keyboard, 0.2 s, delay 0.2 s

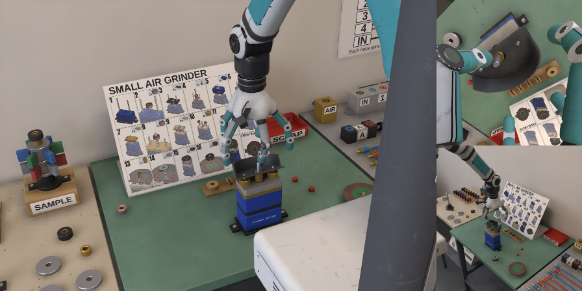R 49 572 908, 0 100 0, -35 0 94, 104, tips 0 -45 147, 73 -24 147, 40 54 147, -40 54 146, -78 -25 147. Base. Camera 775, -3 53 85, 100 5 0

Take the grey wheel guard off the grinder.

> d1 f8 w1
